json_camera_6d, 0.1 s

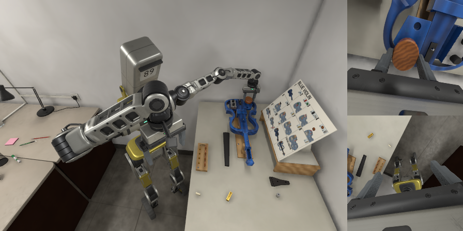R -23 111 538, 9 75 66, -83 42 -37, 110. L 569 -123 1291, 10 74 66, -98 -4 20, 53. Base. Camera 931, -9 -75 -66
{"right": {"position": [-0.023, 0.111, 0.538], "rotation": [0.555, 0.513, -0.655, -0.827, 0.425, -0.368], "gripper": 0.110}, "left": {"position": [0.569, -0.123, 1.291], "rotation": [-0.176, 0.666, -0.725, -0.980, -0.045, 0.196], "gripper": 0.053}, "base": [0.000, 0.000, 0.000]}

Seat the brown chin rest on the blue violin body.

{"right": {"position": [-0.023, 0.111, 0.538], "rotation": [0.555, 0.513, -0.655, -0.827, 0.425, -0.369], "gripper": 0.110}, "left": {"position": [0.570, -0.121, 1.290], "rotation": [-0.177, 0.664, -0.726, -0.980, -0.052, 0.191], "gripper": 0.043}, "base": [0.000, 0.000, 0.000]}
